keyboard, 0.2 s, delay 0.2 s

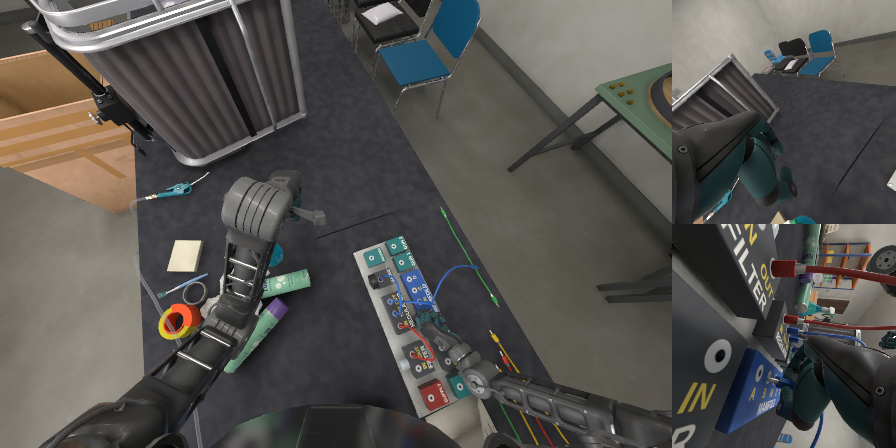R 319 825 6, 16 53 83, -98 0 19, 1, tips 15 36 105, 19 59 108, 7 45 62, -10 43 55. L -91 476 235, 0 100 0, 0 0 -100, 11, tips 18 -28 106, 18 -65 107, 6 -43 75, -10 -41 66. Base. Head 0 69. Camera 895, 0 93 36, 100 0 0

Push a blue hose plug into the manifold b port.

R> f2 x1
